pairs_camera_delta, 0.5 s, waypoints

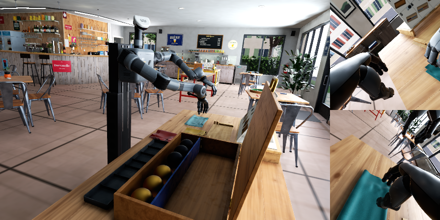R 288 15 1675, -6 97 25, 55 -18 82, 44, tips 16 16 123, 26 77 124, 6 77 124, -15 77 121. L 387 -135 1813, 5 98 22, -88 -6 47, 48, tips 17 -15 124, 26 -79 125, 6 -79 125, -15 -79 121. Base. Camera 495, 6 -96 -26

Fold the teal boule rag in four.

R: position x=+3 y=+6 z=+26 rotation rx=+0.5 ry=-7.9 rz=-2.0 grip=+1 thumb thumb_x=+0 thumb_y=-1 thumb_z=+0 index index_x=+0 index_y=+0 index_z=+0 middle middle_x=+0 middle_y=+0 middle_z=+0 ring ring_x=+0 ring_y=+0 ring_z=+0 | L: position x=+5 y=-14 z=+13 rotation rx=-0.6 ry=+0.0 rz=-1.0 grip=+1 thumb thumb_x=+0 thumb_y=+1 thumb_z=+0 index index_x=+0 index_y=-1 index_z=+0 middle middle_x=+0 middle_y=+0 middle_z=+0 ring ring_x=+0 ring_y=-1 ring_z=+0 | base forward=+0 left=+0 turn_left=+0.0
